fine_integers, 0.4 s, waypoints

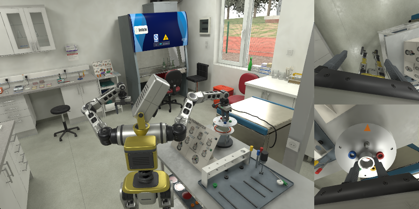R 426 -629 260, 4 -14 -99, 95 31 0, 42. L 407 165 373, 0 0 -100, 0 -100 0, 110. Base. Camera -976 -141 1004, 92 3 -39, 1 -100 -7
42598,-62910,26015,17693,24492,-1352,4235,40726,16450,37320,31408,22,-4,11000,0,0,0

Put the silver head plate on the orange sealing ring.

46633,-62770,21901,11462,27832,-857,3279,40679,16504,37328,31407,24,-1,11000,1,1,-2
